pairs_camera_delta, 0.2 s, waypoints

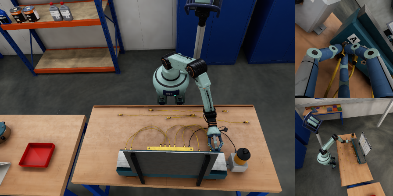R 449 336 1282, 3 92 -40, -98 -4 -17, 8, tips 0 -12 146, 9 4 145, -11 7 146. Base. Camera 1310, -10 -62 -78

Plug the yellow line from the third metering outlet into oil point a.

position x=+0 y=+3 z=-3 rotation rx=-0.1 ry=+0.0 rz=+0.0 grip=-8 thumb thumb_x=+0 thumb_y=+9 thumb_z=-4 index index_x=-9 index_y=-4 index_z=-4 middle middle_x=+11 middle_y=-7 middle_z=-6 | base forward=+0 left=+0 turn_left=+0.0
